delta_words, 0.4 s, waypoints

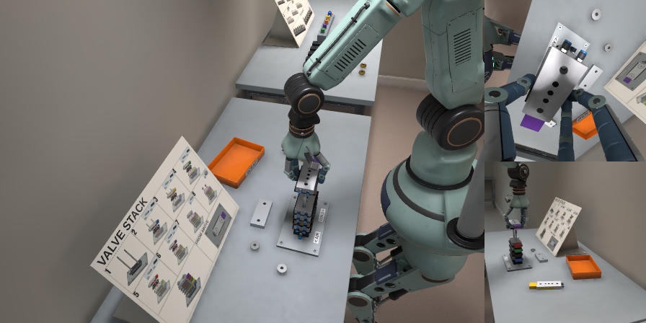R 110 690 672, 1 100 0, -95 1 32, 33, tips 0 -58 146, 5 6 146, -5 6 146. Base. Camera 887, -4 68 73, 100 6 0

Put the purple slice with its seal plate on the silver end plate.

R left 25 up 20 away 10 tipaway 0 open 3t500532495i472482474m528481475 B500500500
